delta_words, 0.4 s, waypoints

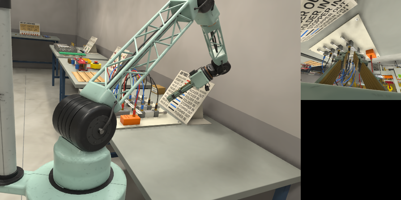R 177 376 1368, -69 70 18, -26 -1 -96, 25. Base. Camera 534, 4 29 96, 99 -13 0

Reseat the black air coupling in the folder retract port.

R left 43 down 54 away 23 ccw 1 B500500500
